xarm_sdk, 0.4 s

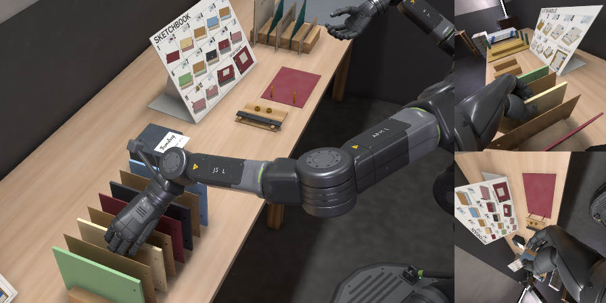R 575 -99 265, 24 95 20, 17 16 -97, 24, tips 15 27 125, 21 66 125, 4 66 126, -12 67 122, -28 69 109. L 358 810 147, 40 20 -89, 33 -94 -6, 8, tips 15 -35 124, 21 -58 125, 4 -58 125, -12 -58 122, -28 -60 109. Base. Camera -339 1087 1016, 58 -48 -66, -64 -77 0
right.set_servo_cartesian([574.5, -99.4, 265.4, -78.5, -7.1, -15.8])
right.set_gripper_position(211)
right.move_thumb(14.6, 27.4, 124.8)
right.move_index(21.0, 66.4, 125.2)
right.move_middle(4.1, 66.1, 125.6)
right.move_ring(-12.4, 67.2, 121.7)
right.move_little(-27.7, 69.1, 109.1)
left.set_servo_cartesian([358.5, 810.0, 146.9, -175.9, -26.3, 17.6])
left.set_gripper_position(71)
left.move_thumb(14.8, -35.2, 124.2)
left.move_index(20.9, -58.5, 125.4)
left.move_middle(4.2, -58.0, 125.5)
left.move_ring(-12.2, -57.8, 121.7)
left.move_little(-27.7, -60.0, 109.1)
base.move(0.0, 0.0, 0.0)

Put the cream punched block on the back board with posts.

right.set_servo_cartesian([574.6, -98.7, 265.3, -78.5, -7.2, -15.8])
right.set_gripper_position(212)
right.move_thumb(14.7, 27.5, 124.8)
right.move_index(20.9, 66.7, 125.4)
right.move_middle(4.1, 66.3, 125.7)
right.move_little(-27.6, 69.0, 109.0)
left.set_servo_cartesian([358.0, 810.5, 146.4, -176.1, -26.4, 17.6])
left.set_gripper_position(0)
left.move_thumb(15.9, -42.2, 122.6)
left.move_index(21.0, -52.6, 124.8)
left.move_middle(4.2, -54.0, 124.7)
left.move_ring(-12.3, -51.1, 121.7)
left.move_little(-27.8, -53.3, 109.2)
base.move(0.1, -0.1, 0.0)
